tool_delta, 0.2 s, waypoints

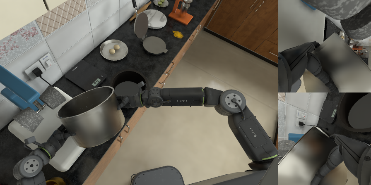R -49 669 294, -87 0 -49, -33 74 59, 81, tips 12 -31 88, 17 110 90, 3 111 90, -11 111 88, -26 105 71. L -190 673 197, 82 1 58, 39 -75 -54, 81, tips 12 31 88, 18 -110 90, 3 -111 90, -10 -111 88, -26 -105 70. Camera 906, 10 87 48, 99 -11 0

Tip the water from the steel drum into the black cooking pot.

R498493515502500501500t505514509i500495503m501473509r501498502l500500499 L502507515496499500500t505489508i500517509m501529509r500502501l500500500
